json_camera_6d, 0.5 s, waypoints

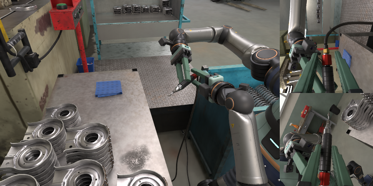R 156 -43 667, 1 83 -55, -44 50 75, 22. L 200 -60 699, -25 -38 89, 16 89 42, 36. Camera 1456, 0 -81 -59
{"right": {"position": [0.156, -0.043, 0.667], "rotation": [-0.898, -0.236, -0.371, -0.440, 0.501, 0.746], "gripper": 0.022}, "left": {"position": [0.200, -0.060, 0.699], "rotation": [0.955, -0.246, 0.165, 0.157, 0.893, 0.423], "gripper": 0.036}}

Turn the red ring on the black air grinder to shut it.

{"right": {"position": [0.156, -0.044, 0.667], "rotation": [-0.899, -0.235, -0.370, -0.438, 0.501, 0.746], "gripper": 0.000}, "left": {"position": [0.200, -0.060, 0.700], "rotation": [0.955, -0.247, 0.165, 0.158, 0.892, 0.424], "gripper": 0.000}}
